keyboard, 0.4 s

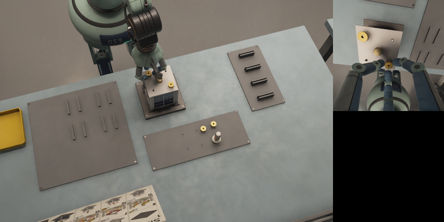R -57 993 590, 0 100 0, -99 0 11, 22, tips 0 -18 146, 19 9 147, -16 9 145. Base. Camera 1136, 0 91 41, 100 0 0

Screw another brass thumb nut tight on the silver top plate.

> q50 z2 thumb 0 -2 0 index -1 1 0 middle -1 1 1
